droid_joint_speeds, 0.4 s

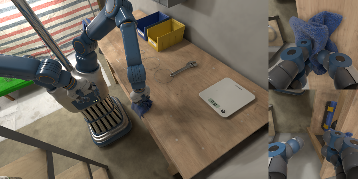R joints 1 35 44 113 -35 48 -32, 370 79 146, 0 30 -95, -10 95 30, 30, tips 0 -27 116, 15 25 117, -15 25 117. L joints 38 37 35 99 130 -57 112, 480 301 39, 0 0 -100, 0 100 0, 0, tips 0 12 117, 19 -7 119, -14 -9 120. Torso joints 160. Camera 825 170 642, -58 18 -80, 47 87 -14

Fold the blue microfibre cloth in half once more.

[0.00, 0.00, 0.00, 0.00, 0.00, 0.00, 0.00, 0.74, 0.000, 0.000, 0.000, 0.000, 0.000, 0.000, 0.000, 0.000, 0.000, 0.00, 0.00, 0.00, 0.00, 0.00, 0.00, 0.01, 1.00, 0.000, 0.000, 0.000, 0.000, 0.000, 0.000, 0.000, 0.000, 0.000, 0.000]
